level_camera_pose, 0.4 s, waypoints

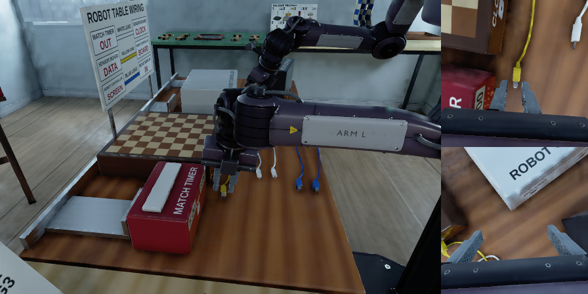R 104 342 933, -34 91 25, 59 0 81, 110. L 5 397 513, -13 98 16, 99 14 -4, 23. Base. Camera 1216, 0 50 87, 100 1 0
R526586483466591525559500581110 L501599378487598516599514496023 B500500500

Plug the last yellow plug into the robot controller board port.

R531578484480591537588500547110 L501602378
